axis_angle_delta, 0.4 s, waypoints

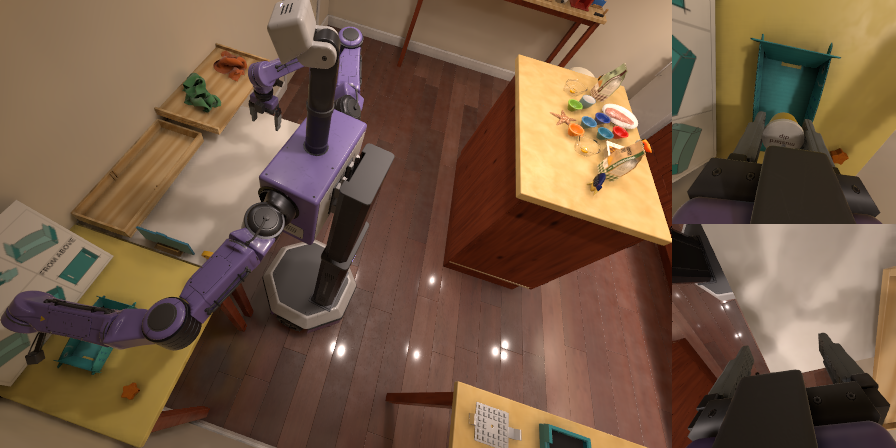R 383 -249 973, 0 0 -100, 100 5 0, 94. L 415 649 892, 0 0 -100, -98 -20 0, 51. Base. Camera -180 543 1865, 11 -49 -86, -89 -43 13

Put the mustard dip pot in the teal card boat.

right position: 0.0 0.0 0.0
left position: 0.1 -0.4 -3.0; rotation: -0.04 -0.02 1.00 0.5; gripper: 4.3
base: 0.0 0.0 0.0
